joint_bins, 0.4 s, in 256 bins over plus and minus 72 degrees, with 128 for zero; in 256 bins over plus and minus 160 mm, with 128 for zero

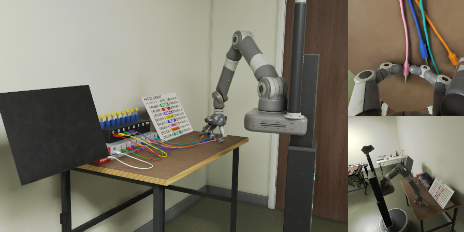R joints 49 46 4 108 -12 26 -11, 436 -378 4, 6 -4 -100, 80 -60 7, 14, tips 0 -20 157, 30 124 157, 0 17 160, -30 124 157. Torso joints 787. Base. Camera -202 1986 545, 36 -92 -16, -93 -37 1

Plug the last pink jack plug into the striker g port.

128 128 128 128 128 128 128 8 128 130 128 128 128 128 128 125 128 128 128 128 128 128 128 128
